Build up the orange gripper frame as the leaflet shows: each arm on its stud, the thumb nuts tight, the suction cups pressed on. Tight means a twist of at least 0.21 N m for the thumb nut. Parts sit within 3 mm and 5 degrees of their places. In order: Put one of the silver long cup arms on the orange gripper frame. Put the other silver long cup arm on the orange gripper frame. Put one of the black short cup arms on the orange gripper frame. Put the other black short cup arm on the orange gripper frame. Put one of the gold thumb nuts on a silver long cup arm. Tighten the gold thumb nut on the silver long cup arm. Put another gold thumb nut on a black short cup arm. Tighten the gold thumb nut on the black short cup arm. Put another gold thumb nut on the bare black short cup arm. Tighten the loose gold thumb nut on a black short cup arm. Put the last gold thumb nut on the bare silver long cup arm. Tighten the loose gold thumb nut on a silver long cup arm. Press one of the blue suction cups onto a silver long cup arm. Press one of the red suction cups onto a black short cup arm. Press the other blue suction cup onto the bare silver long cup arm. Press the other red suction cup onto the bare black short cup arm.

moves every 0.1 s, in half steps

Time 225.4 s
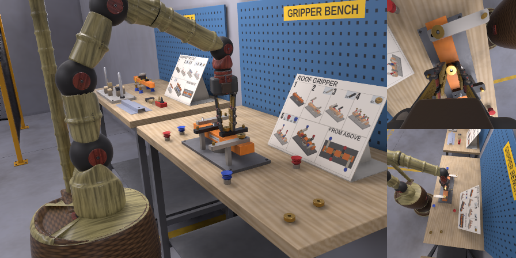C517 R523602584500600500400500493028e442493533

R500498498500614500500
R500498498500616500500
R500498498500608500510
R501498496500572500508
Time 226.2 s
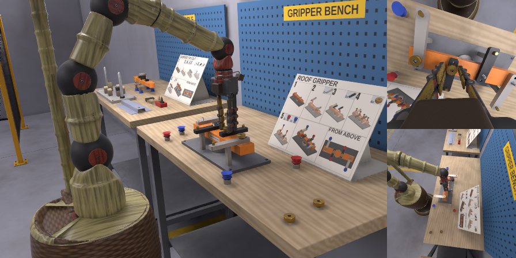C517 R523603584500600500432500574036e442493533

hold
hold
R498496498
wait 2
R498498498500452500500
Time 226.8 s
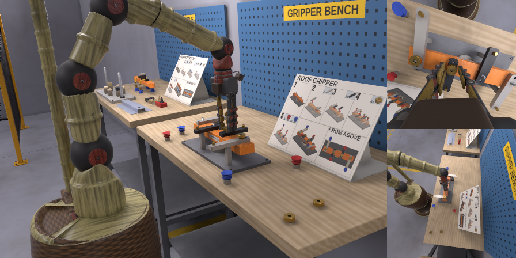C517 R523602584500600500429500570036e442493533

R498498498500404500500
R498496498500386500500
R498496498500386500500
R498496498502386500500
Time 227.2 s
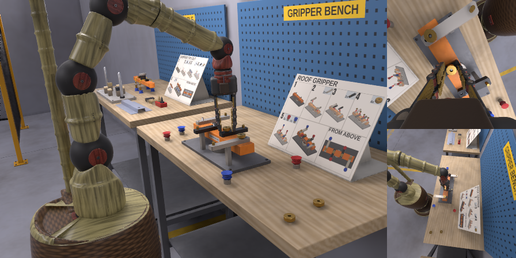C517 R523602584500600500400500503036e442493533

R499498496500384500500
R501496496500384500500
R500496498500386500500
R498496498500386500500
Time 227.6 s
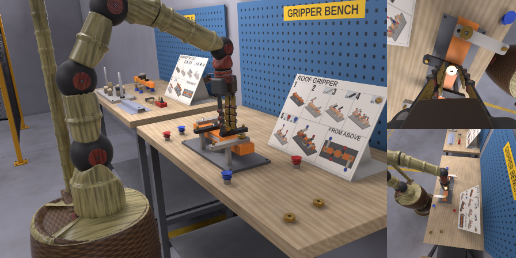C517 R523602584500600500442500419036e442493533

R498498498500384500500
R498498498500384500500
R499498496500386500500
R499496496500386500500
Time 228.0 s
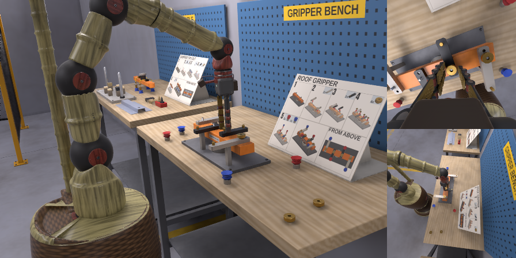C517 R523603584500600500525501403036e441493533

R500496498500386500500
R500496498500386500500
R498498498500384500500
R498496498500384500500
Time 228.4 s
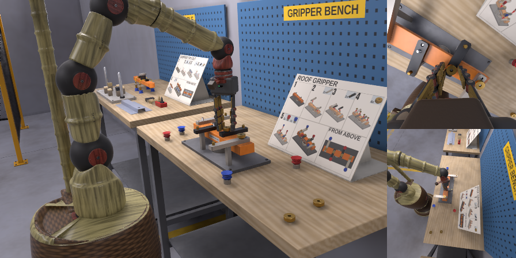C517 R523603584499600500590501457036e442493533

R498496498500386500500
R500496498500386500500
R501498496500386500500
R499498496500386500500
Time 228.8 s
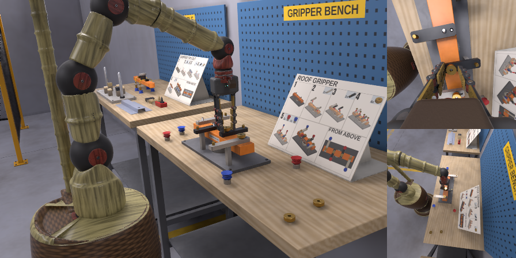C517 R523603584499600500591501541036e442493534

R498496498500384498500
R498496498502384498500
R498496498500392500478
R498498498500428500500
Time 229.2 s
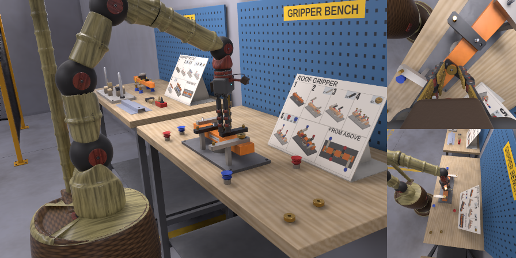C517 R523602584500600500533500594036e442493533

R500498498500468500500
R499496496500490500500
hold
hold
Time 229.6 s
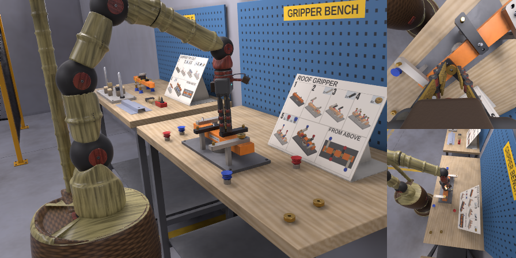C517 R523602584500600500525500597028e442493533

hold
hold
R499496496500550500500
R499496496500598500500
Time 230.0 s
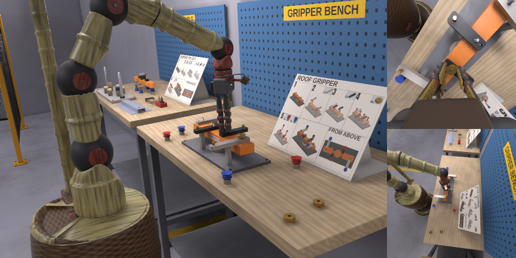C517 R523603584500600500548500588028e441493533

R498496498500614500500
R498496498500616500500
R498496498502616500500
R498496498502616500500
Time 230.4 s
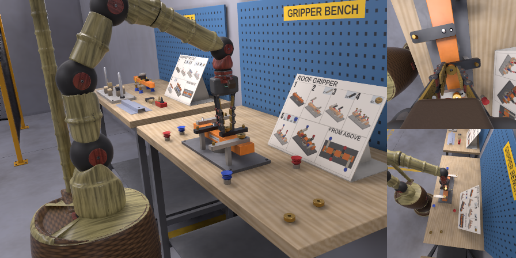C517 R523603584500600500598500519028e442493533

R498496498500614500500
R498496498500614500500
R498496498500616500500
R498496498500616500500
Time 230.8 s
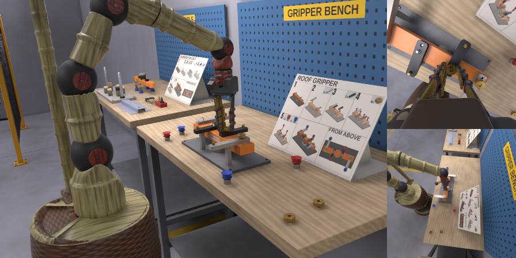C517 R523603584499600500578500437028e442493533

R498496498500614500500
R498496498500614500500
R498496498500616500500
R500496498500616500500
